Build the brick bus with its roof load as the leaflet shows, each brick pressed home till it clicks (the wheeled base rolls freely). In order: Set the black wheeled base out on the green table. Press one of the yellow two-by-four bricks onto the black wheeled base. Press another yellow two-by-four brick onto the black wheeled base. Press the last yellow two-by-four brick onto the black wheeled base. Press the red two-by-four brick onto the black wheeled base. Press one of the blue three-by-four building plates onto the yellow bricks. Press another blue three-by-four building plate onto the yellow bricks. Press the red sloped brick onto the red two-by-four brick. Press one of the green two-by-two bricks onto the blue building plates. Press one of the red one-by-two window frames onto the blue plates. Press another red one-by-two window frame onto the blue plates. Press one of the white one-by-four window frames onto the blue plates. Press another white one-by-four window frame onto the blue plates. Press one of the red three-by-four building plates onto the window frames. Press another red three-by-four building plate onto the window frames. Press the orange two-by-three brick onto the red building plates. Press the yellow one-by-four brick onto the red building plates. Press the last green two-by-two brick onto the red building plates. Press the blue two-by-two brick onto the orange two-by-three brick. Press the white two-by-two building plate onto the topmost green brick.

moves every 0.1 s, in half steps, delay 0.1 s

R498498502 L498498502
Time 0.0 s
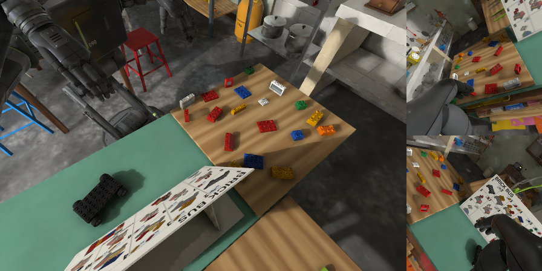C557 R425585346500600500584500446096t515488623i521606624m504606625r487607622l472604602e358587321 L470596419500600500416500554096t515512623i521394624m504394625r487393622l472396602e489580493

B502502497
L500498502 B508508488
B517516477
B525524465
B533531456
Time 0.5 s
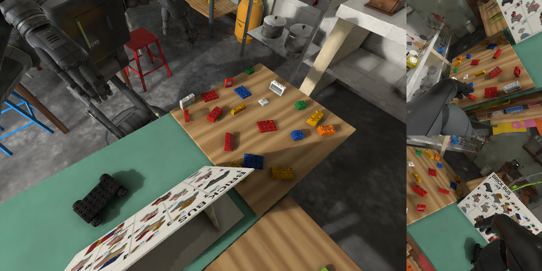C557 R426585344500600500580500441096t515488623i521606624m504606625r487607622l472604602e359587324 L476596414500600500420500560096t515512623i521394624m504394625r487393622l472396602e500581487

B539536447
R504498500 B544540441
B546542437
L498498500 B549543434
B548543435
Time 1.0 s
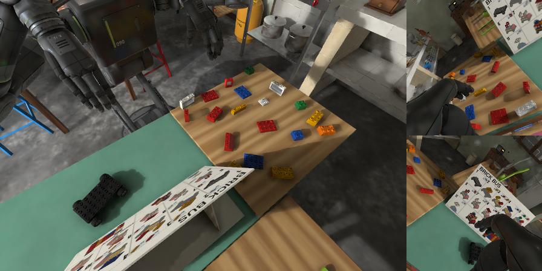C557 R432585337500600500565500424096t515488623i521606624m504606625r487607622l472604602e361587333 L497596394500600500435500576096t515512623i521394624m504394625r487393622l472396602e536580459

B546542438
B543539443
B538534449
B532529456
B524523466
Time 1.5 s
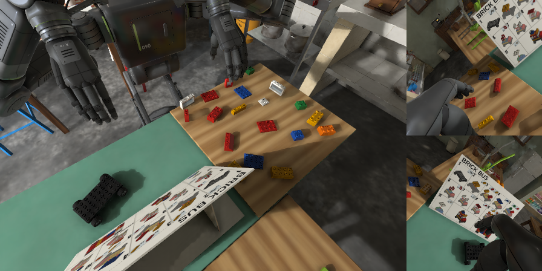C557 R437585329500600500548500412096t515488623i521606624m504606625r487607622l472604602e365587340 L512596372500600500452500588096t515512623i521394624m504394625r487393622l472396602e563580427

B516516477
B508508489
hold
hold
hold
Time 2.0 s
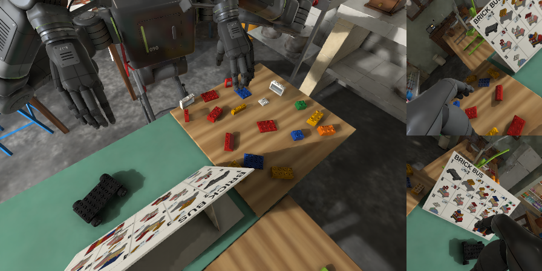C557 R436585328500600500544500410096t515488623i521606624m504606625r487607622l472604602e366587341 L513596368500600500456500590096t515512623i521394624m504394625r487393622l472396602e567580420

hold
hold
hold
hold
hold
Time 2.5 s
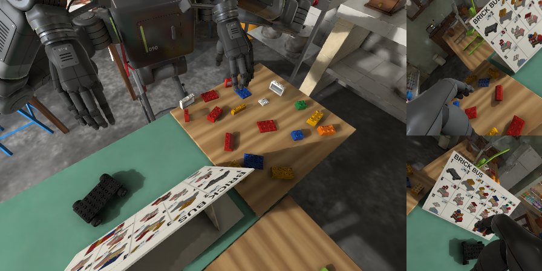C557 R437585328500600500544500410096t515488623i521606624m504606625r487607622l472604602e367587341 L513596367500600500456500590096t515512623i521394624m504394625r487393622l472396602e567580420

hold
R504500504502500498500
R508504506504498496500
R513508511508494494500
R521512515512492493500e500506500
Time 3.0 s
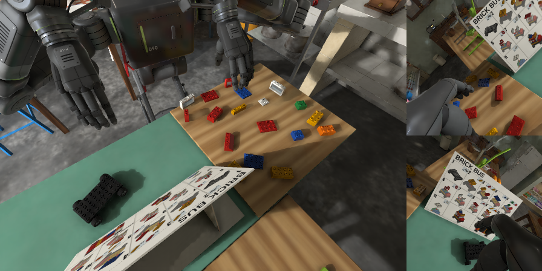C557 R438586329502600502545501411096t515488623i521606624m504606625r487607622l472604602e367588341 L513596367500600500456500590096t515512623i521394624m504394625r487393622l472396602e567580420

R529516522519492489500e496506502
R533516528525490485500e496508502
R536518534529490481500e496514502
R542520540535488478500e496520502
R546516546543490474500e494520504
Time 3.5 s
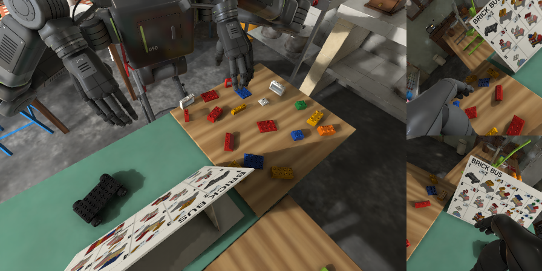C557 R448591337515595527555515418096t515488623i521606624m504606625r487607622l472604602e366591341 L513596367500600500456500590096t515512623i521394624m504394625r487393622l472396602e567581420

R547508553549492473500e494518504
R547500559556494471500e490518505
R547490559562496467500e488522507
R545476554570500466500e490526507
R544462548580504466500e490528507
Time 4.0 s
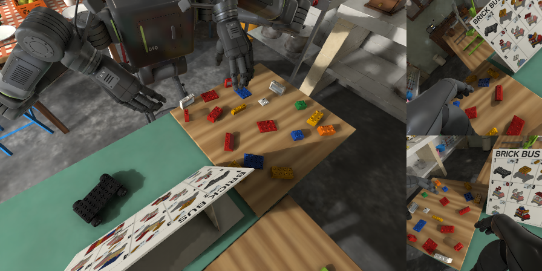C557 R461589353535562570566537435096t515488623i521606624m504606625r487607622l472604602e364597343 L513596367500600500456500590096t515512623i521394624m504394625r487393622l472396602e567580420

R540450536586508466500e485526509
R537438516594514467500e483528511
R532428492600520469500e485530511
R526426461608524472500e487530511
R520432429612528474500e485528513
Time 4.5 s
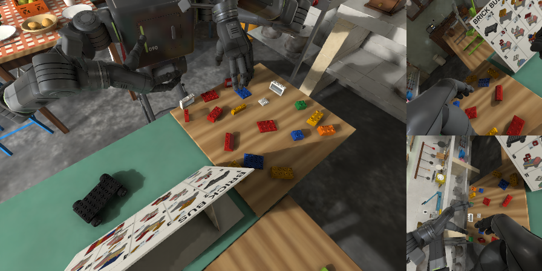C557 R470572355551489585573558464096t515488623i521606624m504606625r487607622l472604602e361602345 L513596367500600500456500590096t515512623i521394624m504394625r487393622l472396602e567580420

R514448395615532478500e485528515
R505472366621534482500e483528517
R494504341625538484500e483528517
R483544325629542489500e483526517
R473586318631544491500e483526519
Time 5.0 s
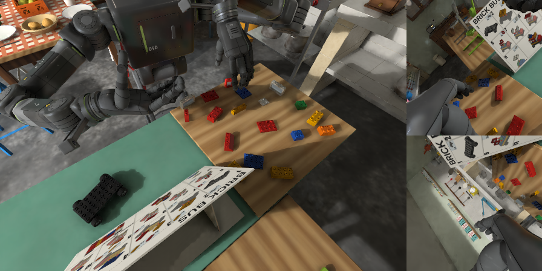C557 R471565315558419500581558511096t515488623i521606624m504606625r487607622l472604602e357610349 L513596367500600500456500590096t515512623i521394624m504394625r487393622l472396602e567580420

R461626326630544495500e483524519
R450654347626542497500e485520517
R452646383618538494500e489510509
R466602420607530490500e500494498
R485556451595520483500e509480486
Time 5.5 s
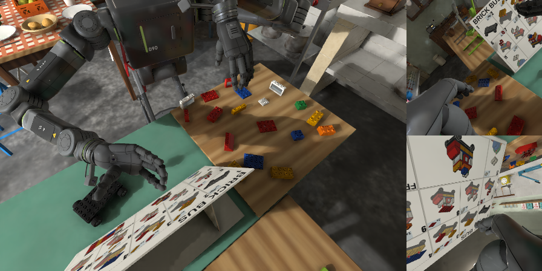C557 R459600275538468413592527530096t515488623i521606624m504606625r487607622l472604602e354614352 L513596367500600500456500590096t515512623i521394624m504394625r487393622l472396602e567580420

R497530474587516481500
R501528488585514484500
R490532495583516488500
R464538494585524492500e496450492
R440542495584530494500e486442497
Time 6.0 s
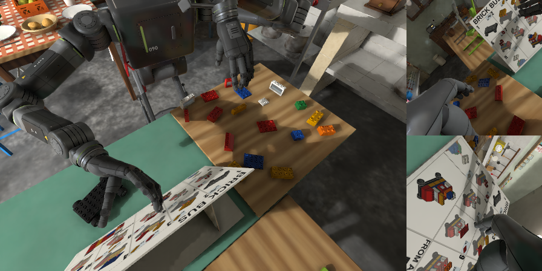C557 R455612271522535409597493521096t515488623i521606624m504606625r487607622l472604602e356605349 L513596367500600500456500590096t515512623i521394624m504394625r487393622l472396602e567580420

R426534498580534496500e482442503
R425530508576536496500e484454505
R427520518570536496500e482454509
R431514526564536495500e484460509
R438506531558534495500e483466511
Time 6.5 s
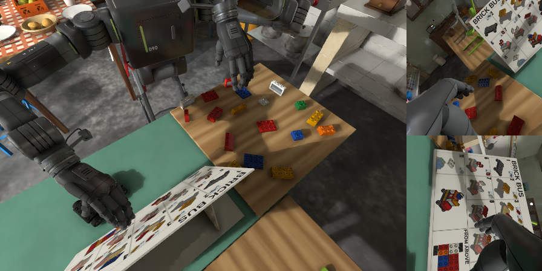C557 R435622274502585447597486482096t515488623i521606624m504606625r487607622l472604602e350592351 L513596367500600500456500590096t515512623i521394624m504394625r487393622l472396602e567580420

R444502531552532495500e485470511
R452500534546528494500e485476511
R458494532540524494500e485480513
R464494530536522496500e487484511
R473490527530518498500e494486506
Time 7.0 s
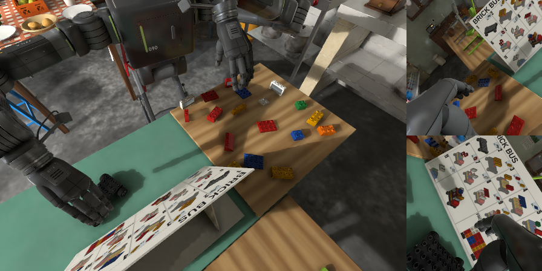C557 R423622284499599485589494454096t515488623i521606624m504606625r487607622l472604602e346586354 L513596367500600500456500590096t515512623i521394624m504394625r487393622l472396602e567580421

R479494523526514497500e496490504
R485490517518510497500
R489494513512508499500
hold
R500496504
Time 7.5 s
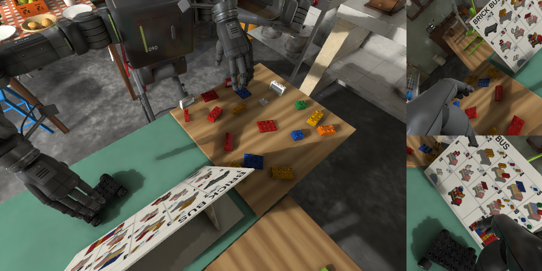C557 R419622288500600500584500446096t515488623i521606624m504606625r487607622l472604602e345584355 L513596367500600500456500590096t515512623i521394624m504394625r487393622l472396602e567580420

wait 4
R502496504
R502494506
hold
hold
hold
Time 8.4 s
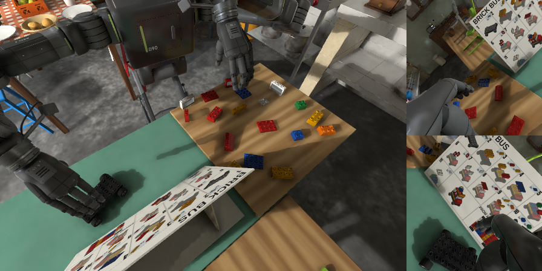C557 R419621288500600500584500446096t515488623i521606624m504606625r487607622l472604602e345584355 L513596367500600500456500590096t515512623i521394624m504394625r487393622l472396602e567580420

hold
Rr500497501
Ri501500500m501500500r500476499l501488505
Ri502500500m502500500r501442481l504457504
Ri503500500r502439455l507437481
Ri502500500r503460449l506449456
Rl503476456
Rr501499487l500498475
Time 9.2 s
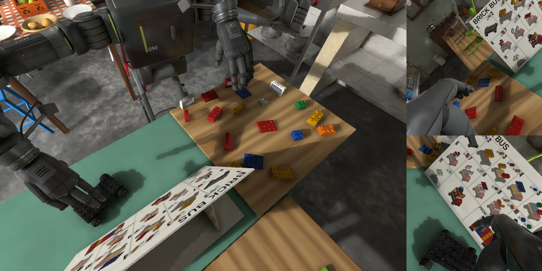C557 R419621288500600500584500446096t515488623i524606624m506606625r490539576l479538576e345584355 L513596367500600500456500590096t515512623i521394624m504394625r487393622l472396602e567580420

Rr500499496l500500494
R502502502t500503501i500493501m500496500r500501496l500501497
R502520502t500505501i500492501m500495500
R500538502i500493501m500495500
R500550502t500504501m500495500
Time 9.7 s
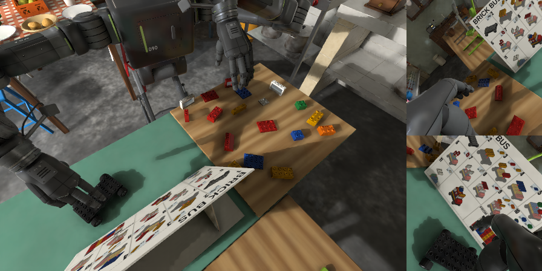C557 R419625288500600500584500446094t515491624i524598625m506602625r490540566l478539560e345586355 L513596367500600500456500590096t515512623i521394624m504394625r487393622l472396602e567580420

R500550502t500503501m500499500
R500540502t500511502i500495501m500495501r500500499l501500498
R500526504t500503500i500499500m500498500r499500500l501500499
R502512504t500506501i500497500m500495500r500500499
Rt500495498i500503499m500500499r500500501
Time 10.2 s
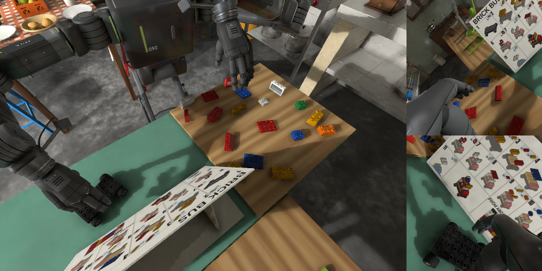C557 R419635288500600500584500446081t515499625i524595626m506597626r490540565l479539559e344588356 L513596367500600500456500590096t515512623i521394624m504394625r487393622l472396602e567580420

Rt500497499
hold
hold
R502506502
R502518504
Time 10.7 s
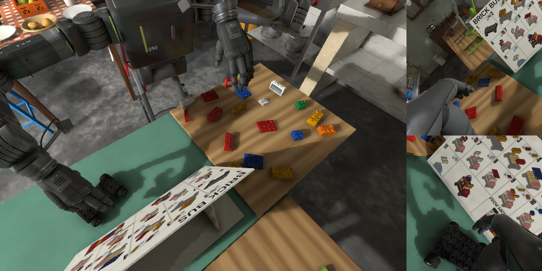C557 R419636288500600500584500446086t515496624i524597625m506597625r490540566l479539559e344588356 L513596367500600500456500590096t515512623i521394624m504394625r487393622l472396602e567580420

R502524504
R502524502
R502514502
hold
hold
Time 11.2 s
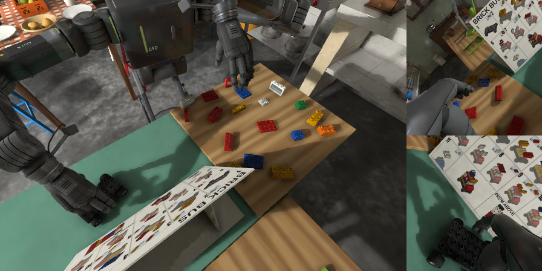C557 R419641288500600500584500446086t515496624i524597625m506597625r490540566l479539559e344590356 L513596367500600500456500590096t515512623i521394624m504394625r487393622l472396602e567580420

R500498502500502498500t500501500i500498500m501498500
R500500502t500507500i500492500m501492500
Rt500512500i500487500m500487500
Rt500512500i500487500m500488500
Rt500511500i500487500m500488500
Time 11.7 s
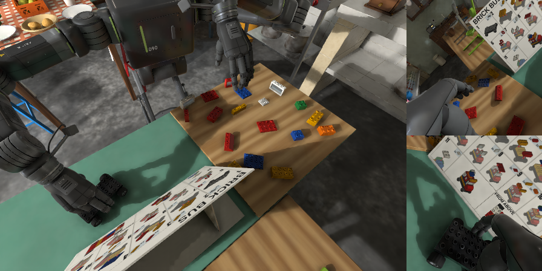C557 R419642288501600500584499445064t515507625i524585625m506586625r490540566l479539559e344590356 L513596367500600500456500590096t515512623i521394624m504394625r487393622l472396602e567580420

Rt500511500i500495500m500494500
Rt500503500i500499500m500499500
Rt500512500i499496500m500497500r500501498l500500499
R502488504t501519498i499492499m500493498r500500497l500500497
R504474506t501521498i499490499m500491498
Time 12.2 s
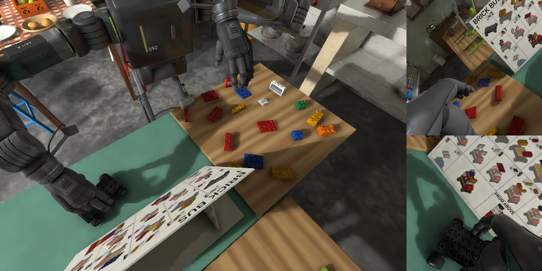C557 R419641289501600500584499445059t515509625i524583625m507584625r490540565l479539558e344590356 L513596367500600500456500590096t515512623i521394624m504394625r487393622l472396602e567580420

R511462517500506500500t501521497i499488499m499489498r500500497e498484502
R526462533500518500500r500500497l501501498
R543470552500532502500l501501498
R557482567502546502500r500500497l501501498
R564490577502556502500l500500498
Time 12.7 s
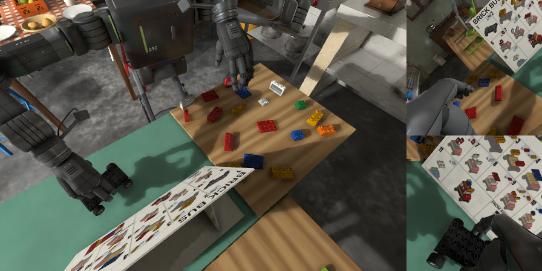C557 R427634298500600501571501429058t515509624i523582625m506583625r490540561l479540555e343587356 L513596367500600500456500590096t515512623i521394624m504394625r487393622l472396602e567580420

R568494580500564500500
R572498582500570500500r500501497l500500498
R572504582500570498500
R572508582500566500500
R564510573500556500500r499501499l500501499
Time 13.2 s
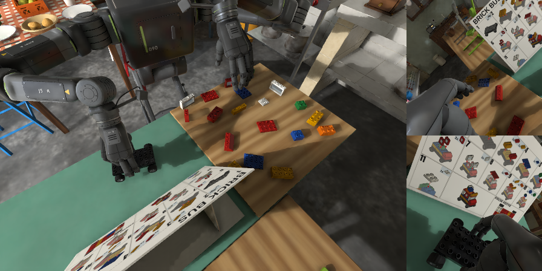C557 R445635318500600500520500402058t515509624i523582625m506583625r491541557l479540552e360584344 L513596367500600500456500590096t515512623i521394624m504394625r487393622l472396602e567580420

R555512563500542500500
R538514548502524500500
R526514535502510500500r500502499l500501499e547502484
R513508519e524498493
hold
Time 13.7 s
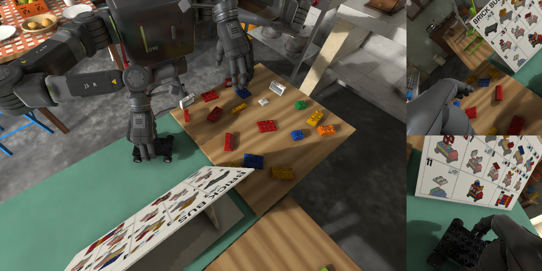C557 R454638329501600500499500400058t515509624i523582625m506583625r490543556l478542551e377584338 L513596367500600500456500590096t515512623i521394624m504394625r487393622l472396602e567581420

R500498502
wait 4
R498498500
hold
hold
hold
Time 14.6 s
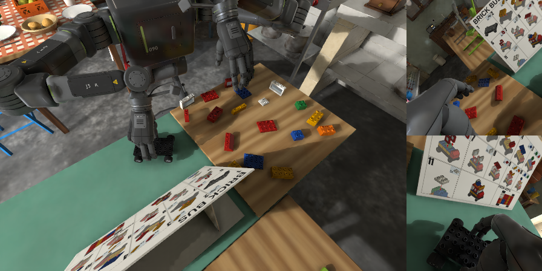C557 R454639329501600501499501400058t515509624i523582625m506583625r490543556l478542551e377584338 L513596367500600500456500590096t515512623i521394624m504394625r487393622l472396602e567581420

R500504502498502500500
R500510502
R500512504498502500500
R500508504
R500506502
R500504502
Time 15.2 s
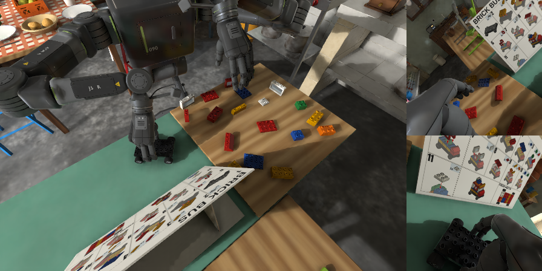C557 R454641329501600499498499400058t515509624i523582625m506583625r490543556l478542551e378586337 L513596367500600500456500590096t515512623i521394624m504394625r487393622l472396602e567581420

hold
hold
hold
R500498502t501511500i500495500m500495500 L493504520500514500500e509494518
R500496502t500501500i500500501m500499500 L484510537500530500500e524490541
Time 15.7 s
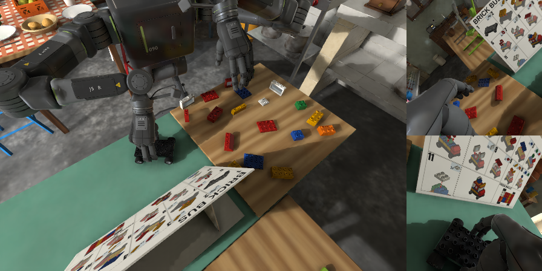C557 R454642329501600499498499400058t515509624i523582625m506582625r490543556l478542551e378586337 L513596367500600500457500590096t515512623i521394624m504394625r487393622l472396602e568580421

Rt500499500i500501500m500501500 L482520547500546500500e535490564
Rt500499500i500502500m500502500 L482532545500556500500e537514566
Rt500498500m500502500 L484538537500558502500e531538558
R500494500t500498500i500503500m500503500 L486540529500552502500e524546547
R500476500t500493500i500508500m500508500r500498503l500499503 L491536522500538500500
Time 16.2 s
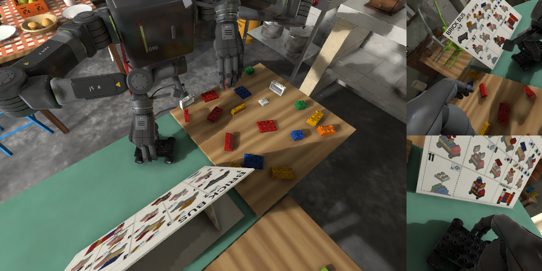C557 R454641329501600499498499400063t515507624i524585626m506585625r490543556l478542551e378586337 L509603377500600500495500600096t515512623i521394624m504394625r487393622l472396602e575582433

R502456500t500491500i500511500m500510500r500499503 L493530516500524500500
R512444499500498500500r500498507l501498506 L496518508
R526438493500496500500r500500504l500499503
R549432487500490500500m500502500r500499502
R571424482500482500500r500500502l500500502e550460495
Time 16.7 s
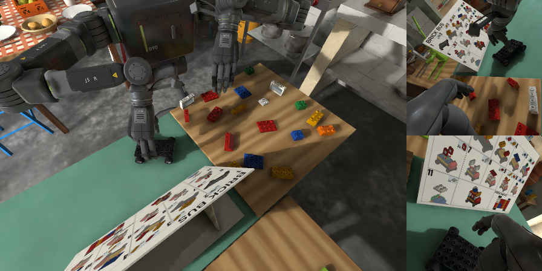C557 R458629328501600499500499400083t515497624i524596626m506595625r490541562l478540556e382579337 L508609380500600500514500599096t515512623i521394624m504394625r487393622l472396602e577588439

R587420479500476500500t500501500e562454497
R597420475500474500500r500500502
R604426473500472500500r500500502l500500502
R608436472498470500500
R614446470498468500500l501500501
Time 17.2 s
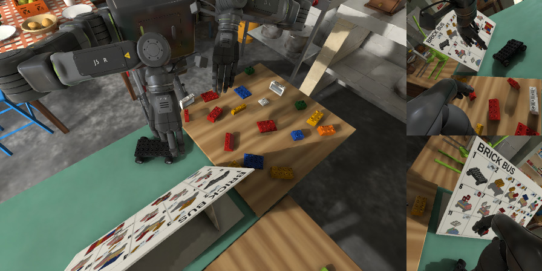C557 R483610321500600500522500402083t515498624i524596626m506596625r490541565l478540558e401570337 L508609380500600500514500599096t515512623i521394624m504394625r487393622l472396602e577588439

R616462470498468498500r500499501l501499501
R612486470500470498500e587498515
R602512471498472498500
R587540475498476498500
R571568480498478500500
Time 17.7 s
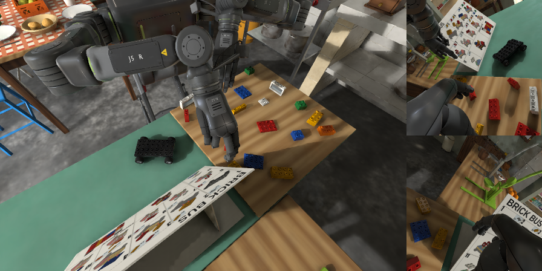C557 R511606313500600500547501412083t515498624i524596626m506596625r490540566l479539560e423571340 L508609380500600500514500599096t515512623i521394624m504394625r487393622l472396602e577588439

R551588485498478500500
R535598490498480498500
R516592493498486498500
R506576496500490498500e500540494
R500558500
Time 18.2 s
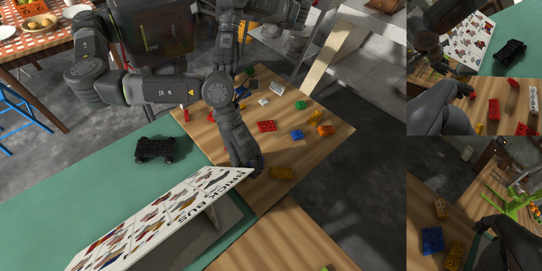C557 R522628310499600500561500421083t515498624i524596626m506596625r490540566l479539560e429584340 L508609380500600500514500599096t515512623i521394624m504394625r487393622l472396602e577588439

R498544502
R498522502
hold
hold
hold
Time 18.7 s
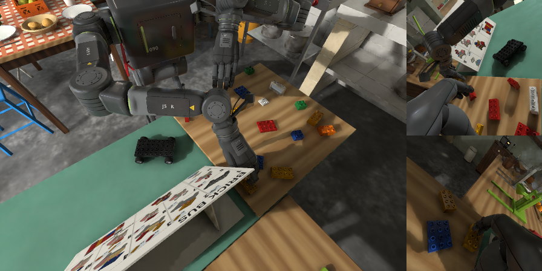C557 R523636310500600500562500422083t515498624i524596626m506596625r490540566l479539560e428587340 L508609380500600500514500599096t515512623i521394624m504394625r487393622l472396602e577588438

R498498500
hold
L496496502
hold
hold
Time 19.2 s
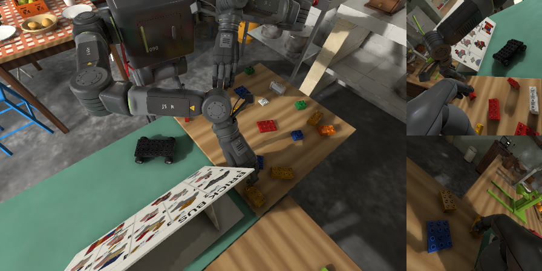C557 R523636310500600500562500422083t515498624i524596626m506596625r490540566l479539560e428587340 L508609380500600500514500599096t515512623i521394624m504394625r487393622l472396602e577588438

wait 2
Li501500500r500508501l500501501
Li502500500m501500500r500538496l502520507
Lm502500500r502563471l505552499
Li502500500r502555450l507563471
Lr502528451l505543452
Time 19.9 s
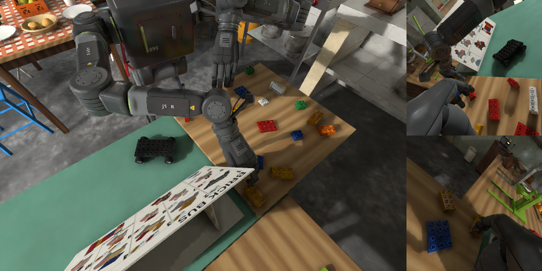C557 R523636310500600500562500422083t515498624i524596626m506596625r490540566l479539560e428587340 L508609380500600500514500599096t515512623i523394624m505394625r488446607l475433608e577588438

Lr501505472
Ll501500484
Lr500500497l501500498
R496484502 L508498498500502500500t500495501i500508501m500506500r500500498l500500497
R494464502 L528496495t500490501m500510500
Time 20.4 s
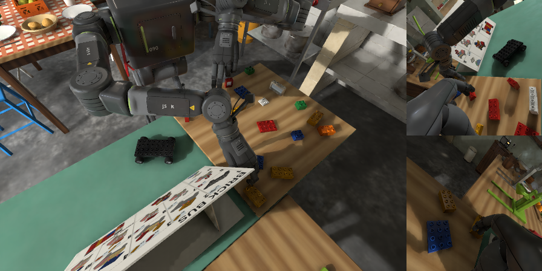C557 R523636310500600500562500422083t515498624i524596626m506596625r490540566l479539560e428587340 L508609380500600500514500599096t515512623i524395624m506394625r490460567l479462563e577589439

R488436499498496500500 L554496493500506500500t500492501i500507501m500505500
R482414499500492500500 L577496488500510500500t500495500i500503500m500505500
R472396499500488500500e472450499 L595500485500516500500t500493501i500504500m500503500r500500499
R460388498500486500500e462442498 L609506482498520500500t500499500i500501500m500502500r501500500
R446384495500484500500 L617510482498524500500r500500501
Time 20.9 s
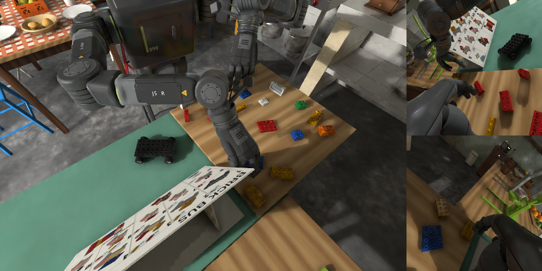C557 R519616310500600499567500426083t515498624i524596626m506596625r490540566l479539560e423576339 L527609377500600501523500597081t515500625i524406626m506404625r490460566l478461560e581593455

R434390495502482500500 L619516482500526500500r500500501
R422394492502480500500 L617518480500528498500
R410404491500478500500 L617522480498528498500
R402414491500478500500 L615524480498528498500e498510494
R392424490500478500500 L615528482500528498500e499504480
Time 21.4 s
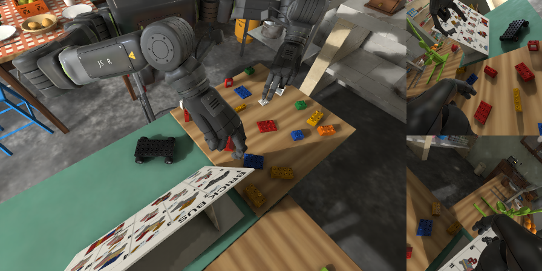C557 R500589308500600499579500439083t515498624i524596626m506596625r490540566l479539560e406568338 L558614371499600500545500589083t515502624i524404626m506404625r490460566l478461560e581597461

R386438490500476500500 L613532482500528498500
R378454488502476500500e416500502 L613540482498528498500
R374468487502476500500e412506505 L605544481498524498500
R372484489500476502500e409516507 L593546485500520498500
R370504489500478502500e409526511 L579544488500516498500
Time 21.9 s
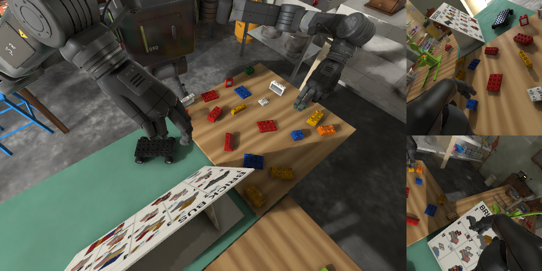C557 R470577305501600499590499457083t515498624i524596626m506596625r490540566l479539560e382569339 L587625366499600500565501576083t515502624i524404626m506404625r490460566l478461560e580599450

R374522487502478500500 L561542491500510498500
R380544488502478500500 L544538492500506496500
R390560490502478500500 L528528495
R402580493502480502500 L516518499
R416596494500482502500
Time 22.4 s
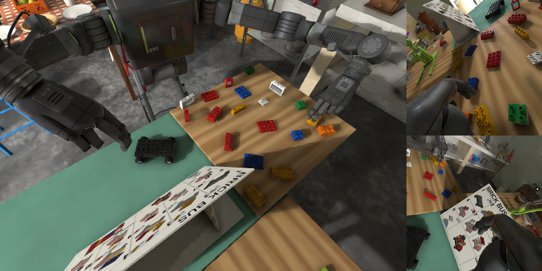C557 R440587302501600500597499475083t515498624i524596626m506596625r490540566l479539560e360581345 L600635364500600500570500571083t515502624i524404626m506404625r490460566l478461560e577600441

R436604495500484500500e442544531
R456602496500486500500e456534528
R472592499500490500500
R486580501500494500500
R492564500
